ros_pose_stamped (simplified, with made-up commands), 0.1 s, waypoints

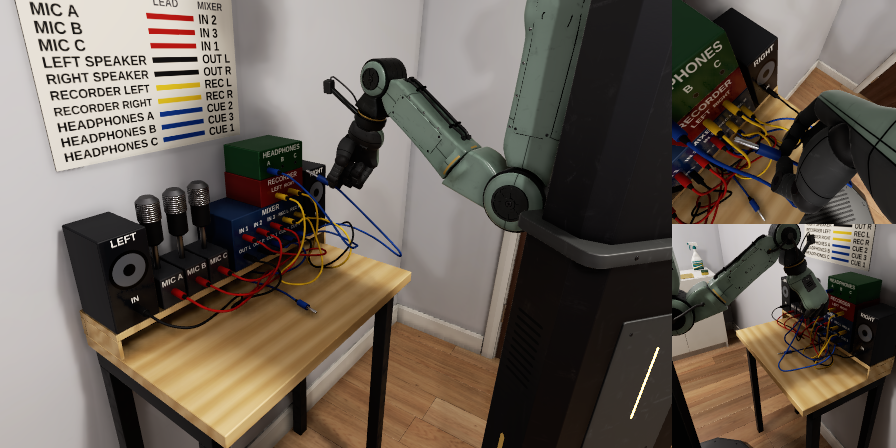R 411 227 237, -16 55 -82, 73 -49 -48, 0, tips 22 44 128, 26 64 131, 8 54 76, -14 51 68. Base. Camera -464 469 539, 88 -25 -39, -27 -96 2
pose: {position: {x: 0.4108, y: 0.2274, z: 0.2367}, orientation: {x: -0.862, y: -0.408, z: -0.046, w: 0.298}}
gripper: {position: 0.0000}
thumb: {thumb_x: 0.0217, thumb_y: 0.0445, thumb_z: 0.1285}
index: {index_x: 0.0260, index_y: 0.0636, index_z: 0.1306}
middle: {middle_x: 0.0081, middle_y: 0.0539, middle_z: 0.0760}
ring: {ring_x: -0.0135, ring_y: 0.0514, ring_z: 0.0677}
base: {forward: 0.0000, left: 0.0000, turn_left: 0.000}

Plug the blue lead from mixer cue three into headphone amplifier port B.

pose: {position: {x: 0.4186, y: 0.2447, z: 0.2397}, orientation: {x: -0.885, y: -0.345, z: -0.072, w: 0.304}}
thumb: {thumb_x: 0.0240, thumb_y: 0.0533, thumb_z: 0.1238}
index: {index_x: 0.0270, index_y: 0.0548, index_z: 0.1255}
middle: {middle_x: 0.0081, middle_y: 0.0532, middle_z: 0.0765}
ring: {ring_x: -0.0135, ring_y: 0.0515, ring_z: 0.0676}
base: {forward: -0.0001, left: 0.0000, turn_left: 0.000}
